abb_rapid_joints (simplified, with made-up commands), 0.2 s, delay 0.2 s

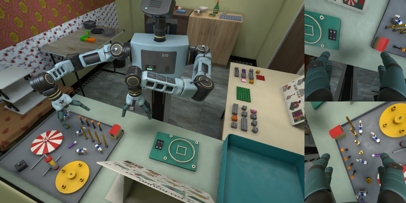R joints 37 74 -22 95 98 -101 54, 441 -390 960, 1 35 -94, 79 -57 -21, 112, tips 19 -66 131, 19 66 131, -19 66 131, -19 -66 131. L joints 84 0 -73 86 -97 106 -6, 404 -80 982, 0 0 -100, 0 -100 0, 112, tips 19 66 131, 19 -66 131, -19 -66 131, -19 66 131. Torso joints 653. Base. Camera 932 52 1575, -72 -8 -69, -11 99 1
T_ROB_R: MoveAbsJ [36.9,73.7,-22.3,94.9,98.2,-100.9,53.7], v10, fine, tool0;
T_ROB_R: g_MoveTo 111.7;
T_ROB_R: Set_thumb [18.6,-65.9,131.1];
T_ROB_R: Set_index [18.6,65.8,131.2];
T_ROB_R: Set_middle [-18.6,65.7,131.2];
T_ROB_R: Set_ring [-18.6,-65.7,131.2];
T_ROB_L: MoveAbsJ [84.4,0.3,-73.4,86.3,-97.0,106.1,-5.8], v10, fine, tool0;
T_ROB_L: g_MoveTo 111.7;
T_ROB_L: Set_thumb [18.6,66.1,131.0];
T_ROB_L: Set_index [18.6,-66.1,131.0];
T_ROB_L: Set_middle [-18.6,-66.1,131.0];
T_ROB_L: Set_ring [-18.6,66.1,131.0];
Set_torso [653.5];
Set_base [0.0,0.0,0.0];

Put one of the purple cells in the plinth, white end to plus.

T_ROB_R: MoveAbsJ [63.3,71.8,-51.5,87.1,97.2,-96.4,93.8], v600, fine, tool0;
T_ROB_R: Set_thumb [18.6,-65.8,131.2];
T_ROB_R: Set_index [18.6,65.7,131.2];
T_ROB_L: MoveAbsJ [84.3,0.3,-73.4,86.4,-97.1,106.0,-5.8], v10, fine, tool0;
Set_base [0.1,-0.1,0.0];
